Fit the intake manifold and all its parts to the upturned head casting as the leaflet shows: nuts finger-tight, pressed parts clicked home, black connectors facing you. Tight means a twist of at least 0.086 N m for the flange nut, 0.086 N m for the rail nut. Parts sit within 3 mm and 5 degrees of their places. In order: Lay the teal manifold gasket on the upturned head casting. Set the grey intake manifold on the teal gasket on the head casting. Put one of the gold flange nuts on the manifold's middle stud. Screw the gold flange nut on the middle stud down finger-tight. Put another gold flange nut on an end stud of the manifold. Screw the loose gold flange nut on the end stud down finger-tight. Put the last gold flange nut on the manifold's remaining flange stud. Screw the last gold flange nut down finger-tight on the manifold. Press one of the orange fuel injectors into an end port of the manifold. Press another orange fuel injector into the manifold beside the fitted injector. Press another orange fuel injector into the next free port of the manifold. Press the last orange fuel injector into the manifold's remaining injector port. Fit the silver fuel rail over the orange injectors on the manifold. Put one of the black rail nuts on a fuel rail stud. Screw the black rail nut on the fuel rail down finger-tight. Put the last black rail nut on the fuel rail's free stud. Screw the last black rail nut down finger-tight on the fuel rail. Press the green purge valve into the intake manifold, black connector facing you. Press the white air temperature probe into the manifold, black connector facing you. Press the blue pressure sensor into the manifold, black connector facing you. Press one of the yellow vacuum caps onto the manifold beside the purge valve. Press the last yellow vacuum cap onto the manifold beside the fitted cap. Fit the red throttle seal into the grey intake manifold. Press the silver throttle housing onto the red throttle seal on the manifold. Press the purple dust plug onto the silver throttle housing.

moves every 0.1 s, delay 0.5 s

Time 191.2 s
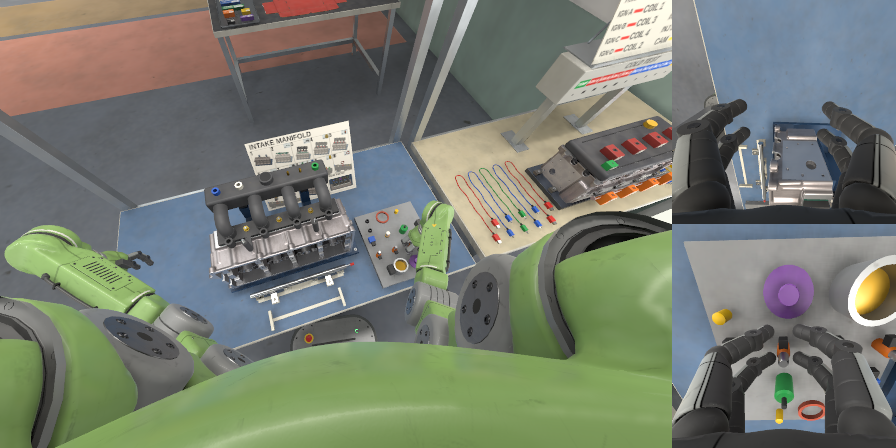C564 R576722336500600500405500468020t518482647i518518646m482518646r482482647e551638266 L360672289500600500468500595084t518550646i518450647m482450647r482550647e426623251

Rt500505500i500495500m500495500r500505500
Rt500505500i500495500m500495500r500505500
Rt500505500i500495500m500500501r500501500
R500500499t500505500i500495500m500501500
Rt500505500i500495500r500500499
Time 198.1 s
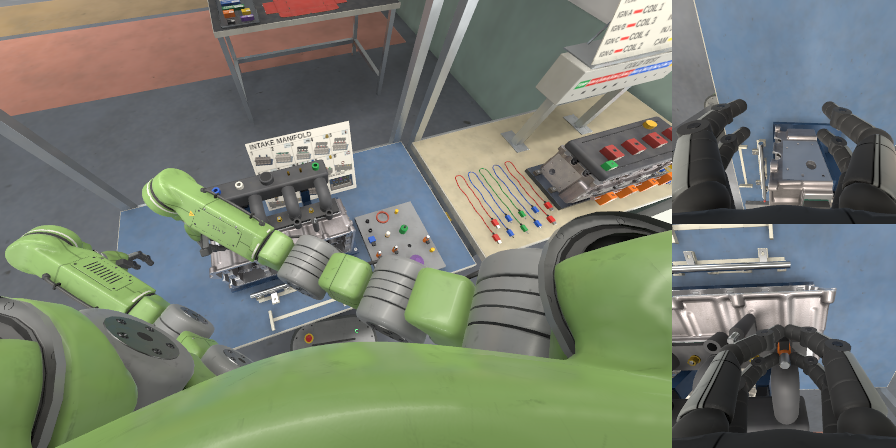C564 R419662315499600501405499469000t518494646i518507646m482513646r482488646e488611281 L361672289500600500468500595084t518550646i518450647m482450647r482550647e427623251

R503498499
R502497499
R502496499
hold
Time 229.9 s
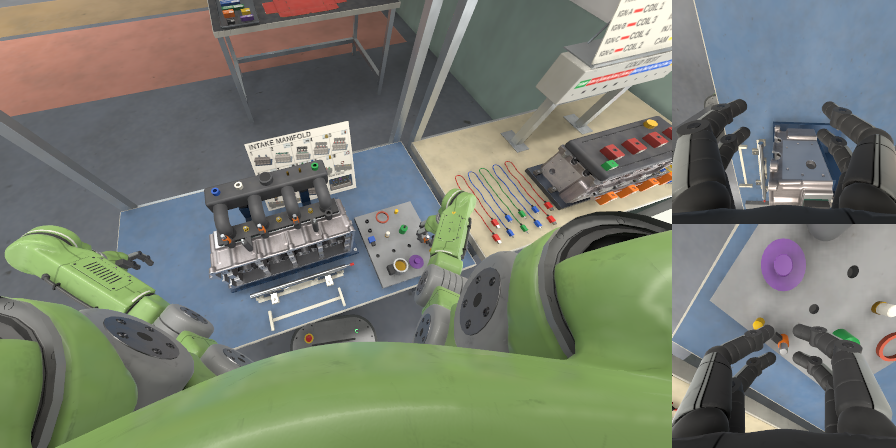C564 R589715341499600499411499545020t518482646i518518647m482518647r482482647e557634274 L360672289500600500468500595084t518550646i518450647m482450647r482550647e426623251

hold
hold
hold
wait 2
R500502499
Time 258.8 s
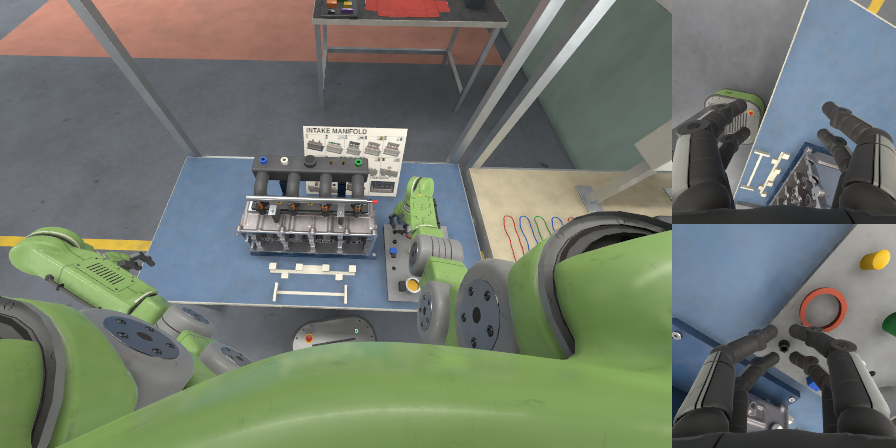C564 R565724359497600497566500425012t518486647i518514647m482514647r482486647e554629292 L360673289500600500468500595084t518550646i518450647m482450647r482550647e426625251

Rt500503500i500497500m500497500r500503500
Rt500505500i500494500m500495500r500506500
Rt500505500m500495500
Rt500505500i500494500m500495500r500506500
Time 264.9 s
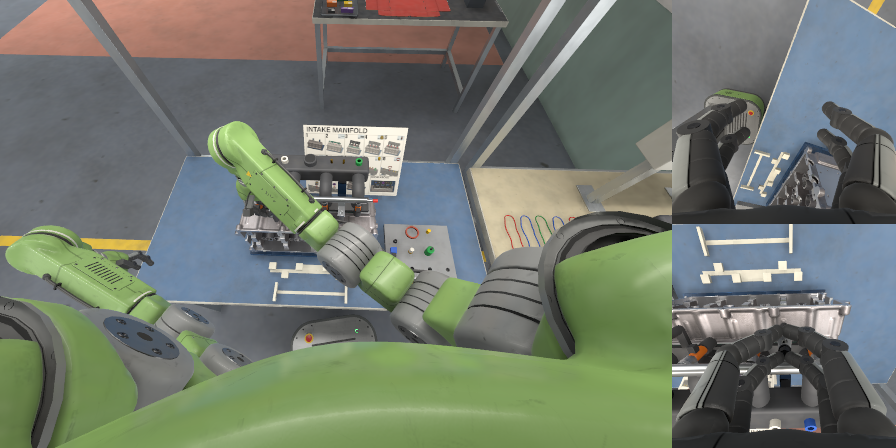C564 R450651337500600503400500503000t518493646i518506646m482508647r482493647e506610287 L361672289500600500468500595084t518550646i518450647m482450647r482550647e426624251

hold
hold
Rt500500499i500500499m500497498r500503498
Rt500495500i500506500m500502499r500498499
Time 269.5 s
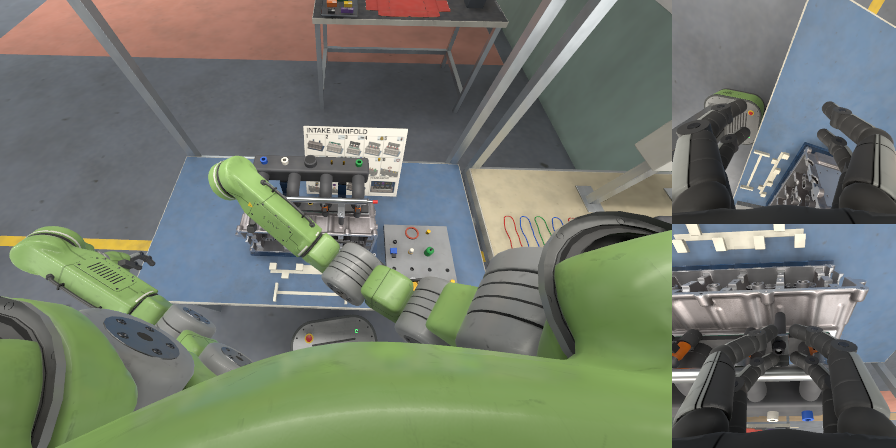C564 R448660339501597526400500504012t518486646i518514647m482514647r482485646e508620279 L361674289500600500468500595084t518550646i518450647m482450647r482550647e427625250

R485501513m500491497r500499500
R483500489
R490499472m500499499
R506498473
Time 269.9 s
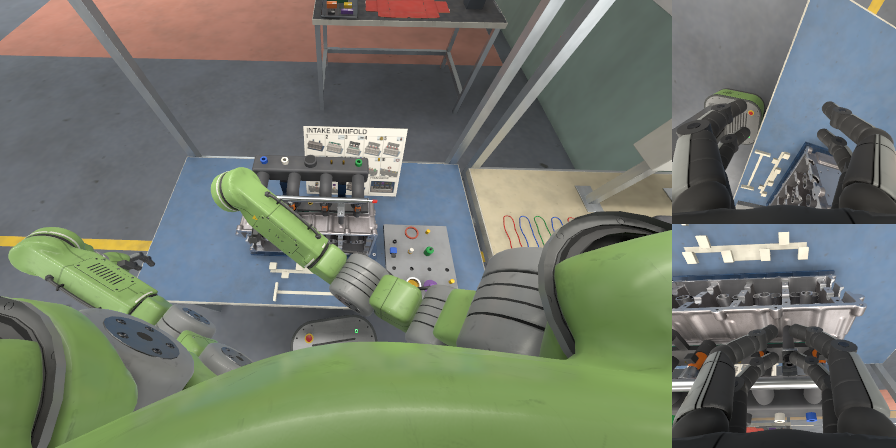C564 R451660335500596526400499504012t518486646i518514647m482516647r482486647e512622277 L361673289501600501467500595084t518550646i518450647m482450647r482550647e426625252

R517499484m500500501r500509498
R520499509
R513500527
R497500526
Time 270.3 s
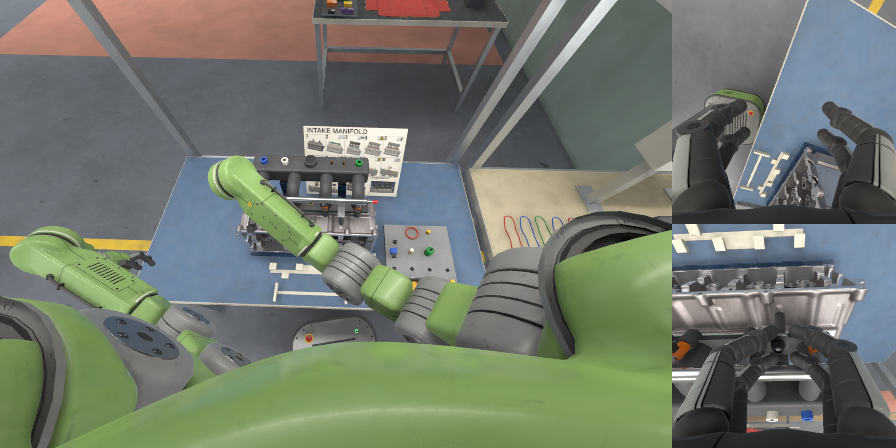C564 R447660339501597526400500504012t518486646i518514647m482514646r482485647e508620279 L361674289500600500468500595084t518550646i518450647m482450647r482550647e427625250

R485502513m500491497r500499500
R483500489r500499500
R491498472m500499499
R506498473
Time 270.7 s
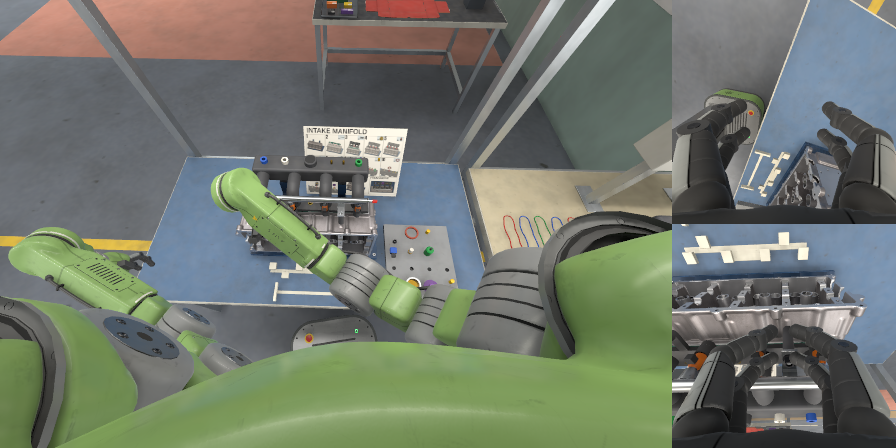C564 R451660335500596527400499504012t518486646i518514647m482515647r482486647e512623277 L361673289501600501467500595084t518550646i518450647m482450647r482550647e426625252

R517499485r500509497
R519499509
R512500527r500502500
R497500527m500499500
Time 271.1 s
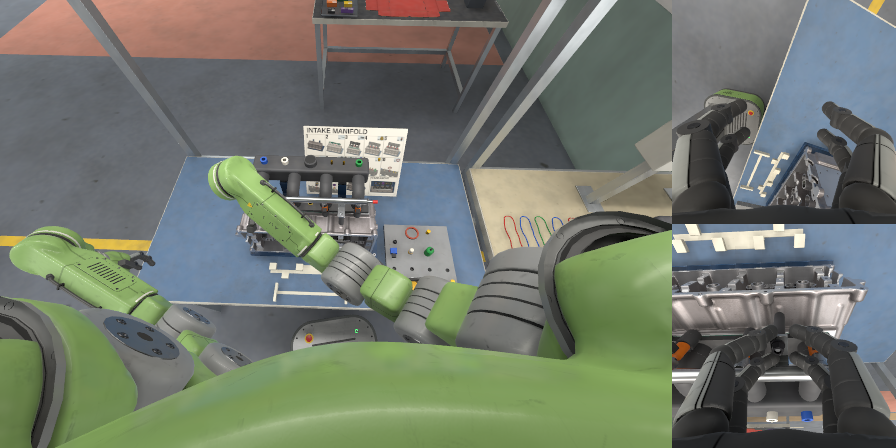C564 R447660339501597526400500504012t518486646i518514647m482514646r482485647e508620279 L361674289500600500468500595084t518550646i518450647m482450647r482550647e427625250

R486501513m500492498
R483500489
R490499472m500499500
R506498473
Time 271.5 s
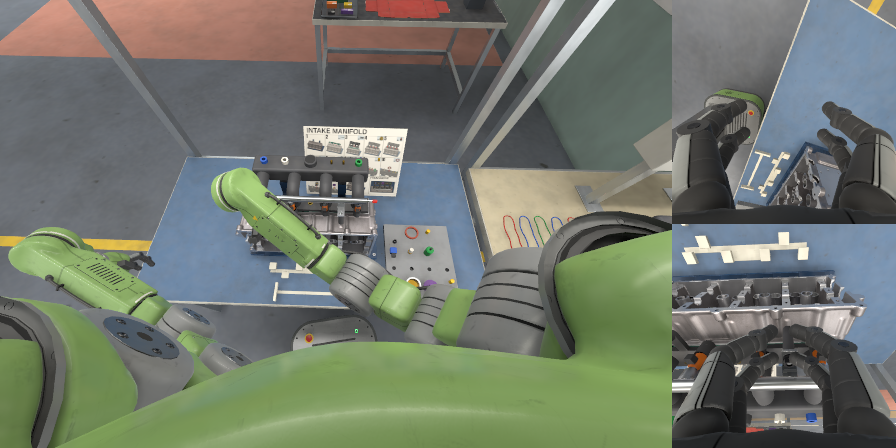C564 R451660335500596527400499504012t518486646i518514647m482515646r482486646e512623277 L361673289500600501467500595084t518550646i518450647m482450647r482550647e426625252

R518499484r500509497
R519499509r500506498
R512500527r500502499
R497500526
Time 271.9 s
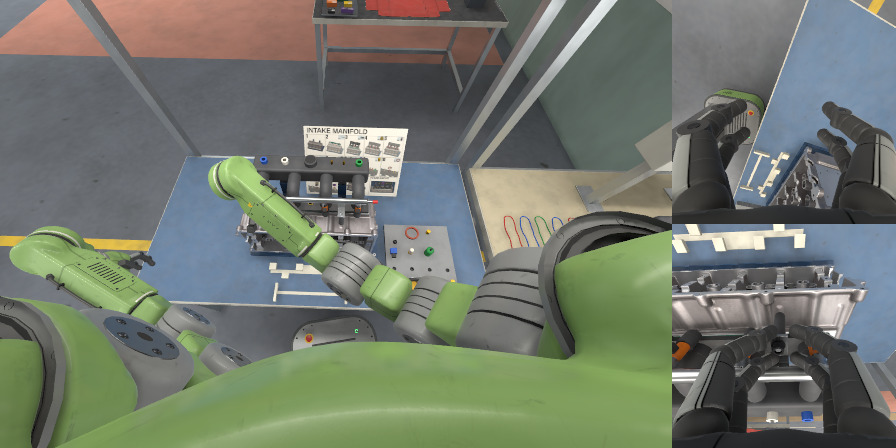C564 R447661339501597526400500504012t518486646i518514647m482514646r482485647e508620279 L361674289500600500468500595084t518550646i518450647m482450647r482550647e427625250

R486501513m500492498r500499500
R483500489
R488498472
R495498474
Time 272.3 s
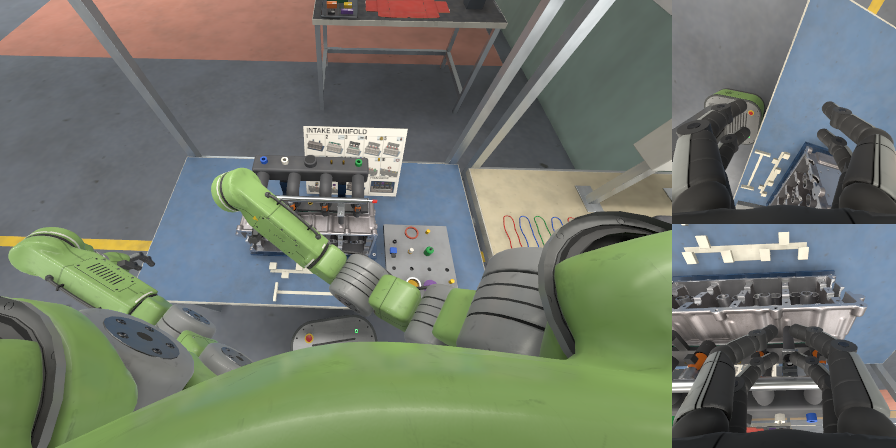C564 R451660335501596527400500504012t518486646i518514647m482516647r482486647e512623277 L361673289500600501467500595084t518550646i518450647m482450647r482550647e426625252

Rr500510498
Rr500511497
Rr500505499
Rr500501500
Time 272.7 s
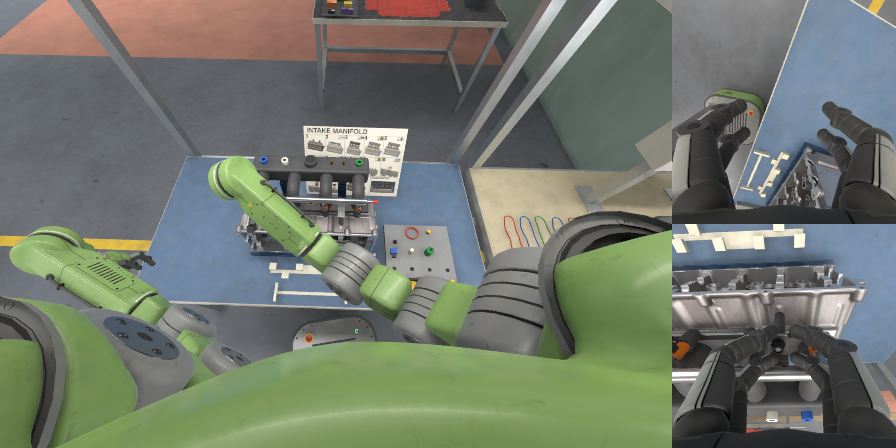C564 R447660339501597526400500504012t518486646i518514647m482514647r482485647e508620279 L361674289500600500468500595084t518550646i518450647m482450647r482550647e427625250

hold
R503499500r500499500
R503499501r500498500
Rr500497501
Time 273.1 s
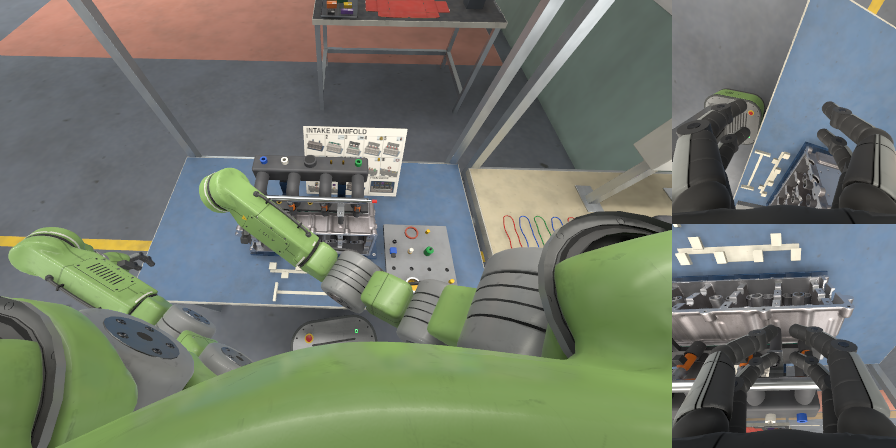C564 R445660334501596527400500504012t518486646i518514647m482514647r482486647e507621278 L361673289500600500467500595084t518550646i518450647m482450647r482550647e426625252

hold
hold
Rr500496501
R505499501
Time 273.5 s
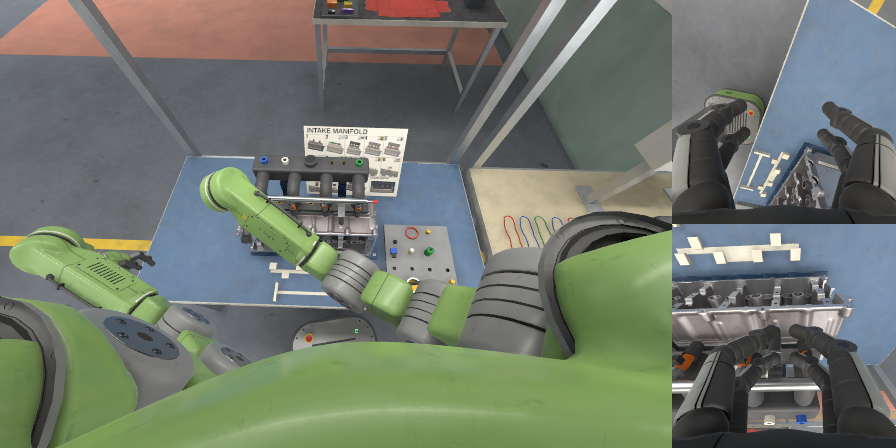C564 R446660333501596526400500504012t518486646i518514647m482514647r482488646e508621277 L361673289501600500468500595084t518550646i518450647m482450647r482550647e427625251

R515499499r500495502
R523499503
R521500516
R510500526r500501499
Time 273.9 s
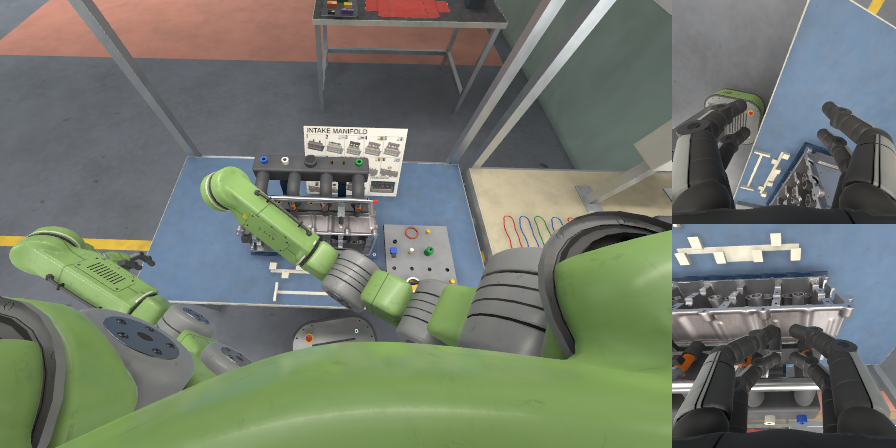C564 R446660334501597526400500504012t518486646i518514647m482514647r482488646e508621278 L361673289501600500468500595084t518550646i518450647m482450647r482550647e427625251

R495501523r500502499
R483500505m500491498r500502499
R483498485m500499500
R492499473
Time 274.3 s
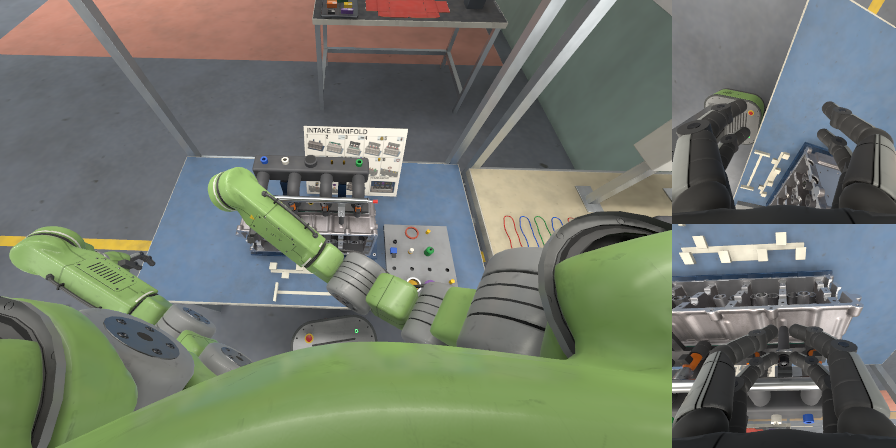C564 R451660334501596527400500504012t518486646i518514647m482514647r482484647e512623276 L361673289501600500468500595084t518550646i518450647m482450647r482550647e427625251

R508499476m500502500
R519499490r500509498
R519499514
R510500527r500502499
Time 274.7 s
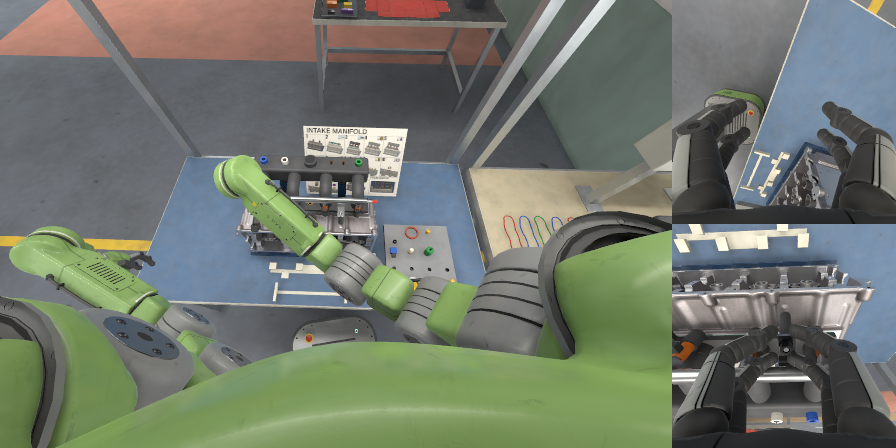C564 R449661341501597526400500504011t518486646i518513647m482511646r482485647e508621281 L361673289500600500468500595084t518550646i518450647m482450647r482550647e426625251

R495500525
R484501507m500490498r500499500
R483499485m500496499
R492498473m500501501
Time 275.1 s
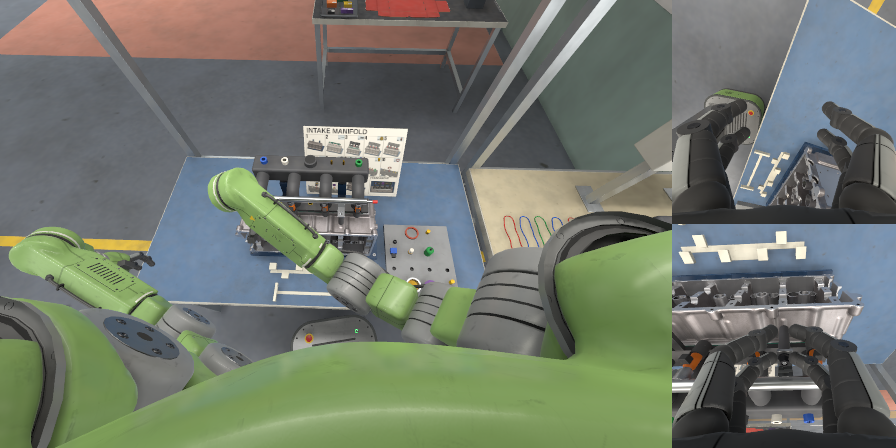C564 R451660334500596526400499504011t518486646i518513647m482515647r482486647e512623277 L361673289501600500468500595084t518550646i518450647m482450647r482550647e426625251

R508499476m500501501
R519499490r500508498
R519499513m500501500r500505499
R510500527r500502500
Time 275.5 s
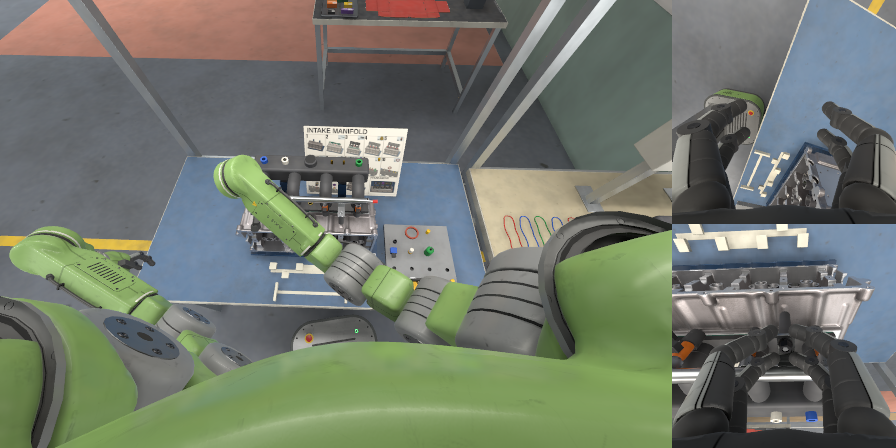C564 R449661341501597526400500504011t518486646i518513647m482512646r482486646e508621280 L361673289500600500468500595084t518550646i518450647m482450647r482550647e426625251

R495501525
R484501508m500490497
R483499484m500496499
R492498472m500501501
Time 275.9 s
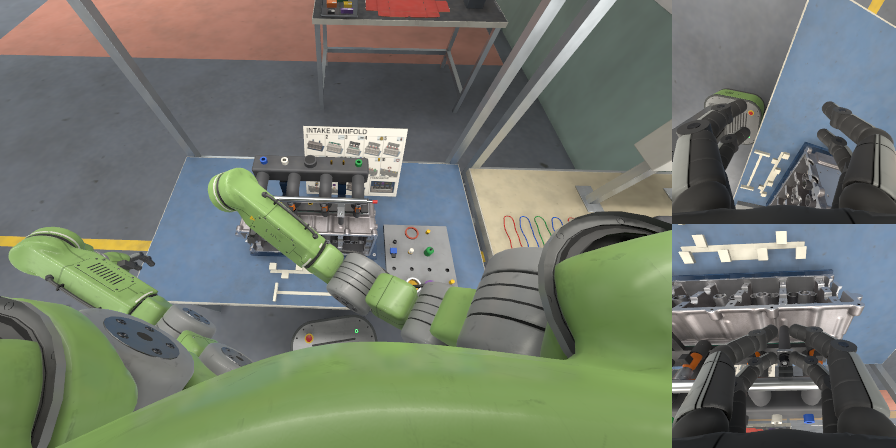C564 R451660334501596527400500504011t518486646i518513647m482513647r482485647e511623276 L361673289501600500468500595084t518550646i518450647m482450647r482550647e426625251

R508499476m500501501
R519499491m500501500r500508497
R519500514m500501500
R510501527
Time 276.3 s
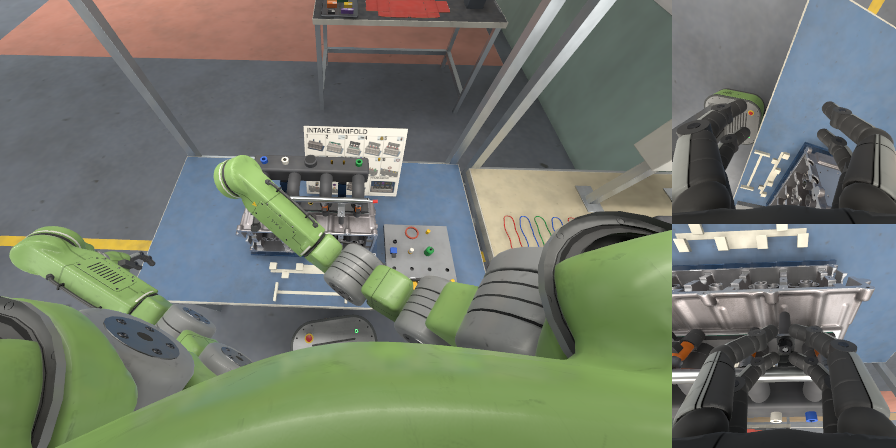C564 R449661341501597526400500504011t518486646i518513647m482512646r482486647e508621280 L361673289500600500468500595084t518550646i518450647m482450647r482550647e426625251

R495501525m500495499
R484501508m500491498
R483499485r500499500
R492498473m500501501
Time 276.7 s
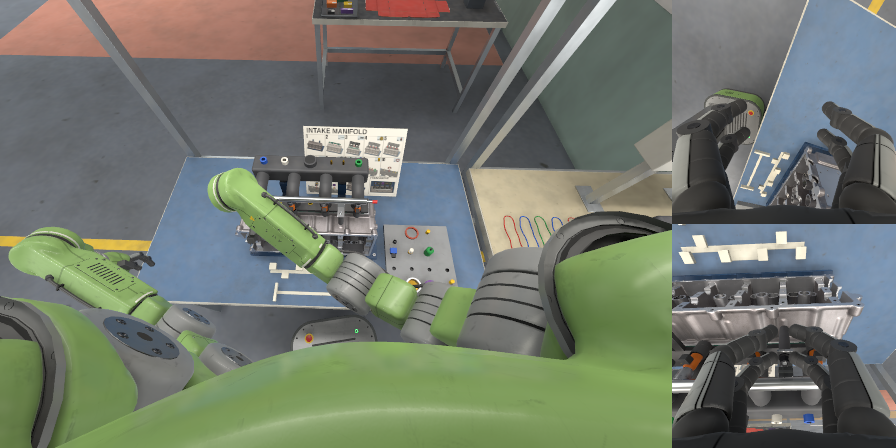C564 R451660334501596527400500504011t518486646i518513647m482513647r482485647e511624276 L361673289501600500468500595084t518550646i518450647m482450647r482550647e426625251

R509499475m500501500r500501500
R519499490m500501500r500508498
R519500513r500505499
R510500527r500502500
